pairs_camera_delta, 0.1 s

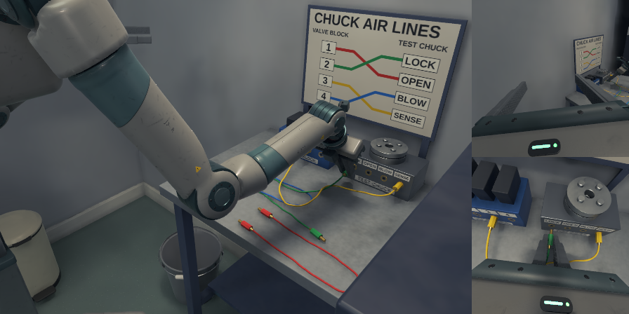R 318 36 1064, 41 49 77, 73 33 -60, 14. L -300 -414 1256, 97 -7 23, 23 50 -83, 128. Base. Camera 629, -2 -87 -50

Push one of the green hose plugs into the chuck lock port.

R: position x=+2 y=-2 z=+1 grip=-14 | L: position x=+0 y=+0 z=+0 rotation rx=+0.0 ry=+0.0 rz=-0.1 | base forward=+0 left=+0 turn_left=+0.0
